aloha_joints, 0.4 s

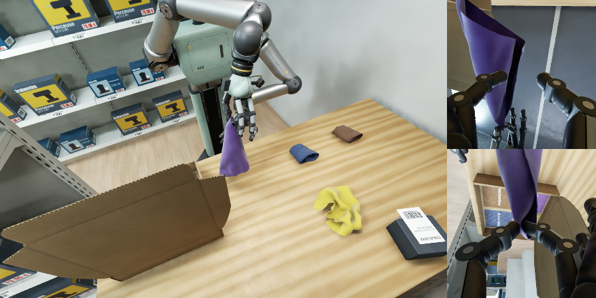R joints 139 -15 -143 62 -83 57 125, 602 -77 384, 9 -33 -94, 96 26 0, 0, tips 0 -10 143, 23 78 145, 0 6 145, -23 77 145. L joints 43 30 -102 127 79 -43 -83, 519 -1 177, 93 -34 -13, 34 94 2, 35, tips 0 28 145, 23 -102 129, 0 -25 146, -23 -99 132. Torso joints 735. Base. Camera 1082 -229 805, -65 15 -74, 35 93 -12
[0.752, 0.525, -1.784, 2.216, 1.382, -0.748, -1.456, 0.27, 0.000, 0.028, 0.145, 0.023, -0.102, 0.129, 0.000, -0.025, 0.146, -0.023, -0.099, 0.132, 2.420, -0.267, -2.491, 1.083, -1.440, 0.999, 2.180, 0.00, 0.000, -0.010, 0.143, 0.023, 0.078, 0.145, 0.000, 0.006, 0.145, -0.023, 0.077, 0.145, 0.735, 0.000, 0.000, 0.000]

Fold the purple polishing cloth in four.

[0.540, 0.290, -1.575, 2.002, 1.468, -0.589, -1.647, 0.25, 0.000, 0.026, 0.145, 0.023, -0.102, 0.129, 0.000, -0.024, 0.147, -0.023, -0.102, 0.129, 2.419, -0.269, -2.493, 1.081, -1.440, 1.001, 2.178, 0.00, 0.000, -0.003, 0.140, 0.023, 0.078, 0.145, 0.000, -0.006, 0.139, -0.023, 0.077, 0.145, 0.734, 0.000, 0.000, 0.000]
